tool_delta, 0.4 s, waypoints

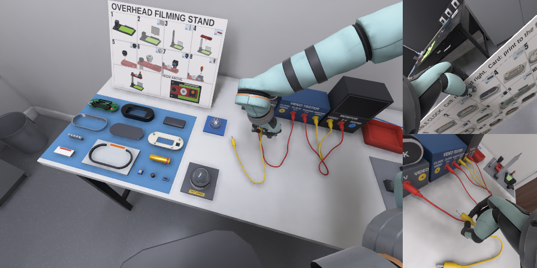R 213 461 325, -9 98 18, 95 14 -27, 2, tips 14 28 90, 15 48 92, 5 37 53. L -561 548 -434, 1 100 0, 97 -1 24, 0, tips 11 -38 104, 15 -47 104, 2 -47 105. Base. Head -14 46. Camera 1314, 4 82 57, 100 -4 0

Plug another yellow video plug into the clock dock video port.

R577523522512500500498t501504498i501495497m500500501 L501501497500500500500t503475486i501519490m501509496 B501499500
